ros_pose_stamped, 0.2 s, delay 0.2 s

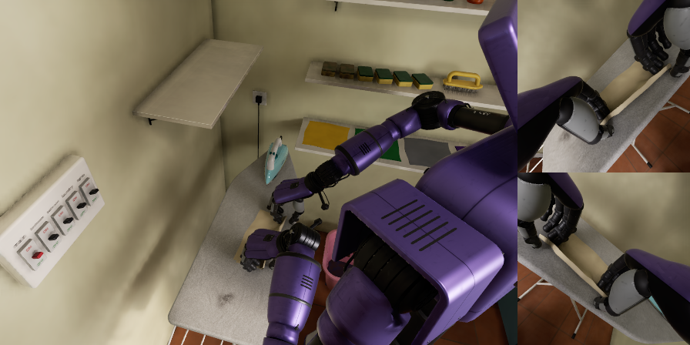R 651 138 907, -1 -1 -100, 67 74 -1, 29, tips 26 55 218, 37 109 220, 7 111 220, -22 110 213, -49 114 191. L 508 329 906, -1 -1 -100, -87 -49 1, 31, tips 26 -54 218, 37 -112 219, 7 -110 219, -22 -110 213, -49 -113 191. Camera -97 732 2089, 63 -37 -69, -50 -87 2
right_pose: {position: {x: 0.6512, y: 0.1378, z: 0.9069}, orientation: {x: -0.360, y: -0.933, z: 0.005, w: 0.003}}
right_gripper: {position: 0.0290}
right_thumb: {thumb_x: 0.0261, thumb_y: 0.0548, thumb_z: 0.2181}
right_index: {index_x: 0.0366, index_y: 0.1093, index_z: 0.2198}
right_middle: {middle_x: 0.0070, middle_y: 0.1107, middle_z: 0.2195}
right_ring: {ring_x: -0.0216, ring_y: 0.1104, ring_z: 0.2128}
right_little: {little_x: -0.0487, little_y: 0.1138, little_z: 0.1908}
left_pose: {position: {x: 0.5081, y: 0.3293, z: 0.9064}, orientation: {x: 0.862, y: -0.507, z: -0.003, w: 0.004}}
left_gripper: {position: 0.0307}
left_thumb: {thumb_x: 0.0263, thumb_y: -0.0542, thumb_z: 0.2176}
left_index: {index_x: 0.0373, index_y: -0.1119, index_z: 0.2193}
left_middle: {middle_x: 0.0070, middle_y: -0.1102, middle_z: 0.2192}
left_ring: {ring_x: -0.0217, ring_y: -0.1099, ring_z: 0.2130}
left_little: {little_x: -0.0486, little_y: -0.1134, little_z: 0.1915}

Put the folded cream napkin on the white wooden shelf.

right_pose: {position: {x: 0.6551, y: 0.1406, z: 0.9051}, orientation: {x: -0.367, y: -0.930, z: -0.001, w: 0.001}}
right_gripper: {position: 0.0201}
right_thumb: {thumb_x: 0.0263, thumb_y: 0.0582, thumb_z: 0.2181}
right_index: {index_x: 0.0366, index_y: 0.1054, index_z: 0.2194}
right_middle: {middle_x: 0.0069, middle_y: 0.1057, middle_z: 0.2193}
right_ring: {ring_x: -0.0216, ring_y: 0.1065, ring_z: 0.2128}
right_little: {little_x: -0.0474, little_y: 0.1106, little_z: 0.1911}
left_pose: {position: {x: 0.5105, y: 0.3310, z: 0.9056}, orientation: {x: 0.862, y: -0.507, z: 0.000, w: 0.000}}
left_gripper: {position: 0.0226}
left_thumb: {thumb_x: 0.0263, thumb_y: -0.0593, thumb_z: 0.2166}
left_index: {index_x: 0.0365, index_y: -0.1085, index_z: 0.2193}
left_middle: {middle_x: 0.0070, middle_y: -0.1062, middle_z: 0.2192}
left_ring: {ring_x: -0.0217, ring_y: -0.1039, ring_z: 0.2130}
left_little: {little_x: -0.0476, little_y: -0.1069, little_z: 0.1915}
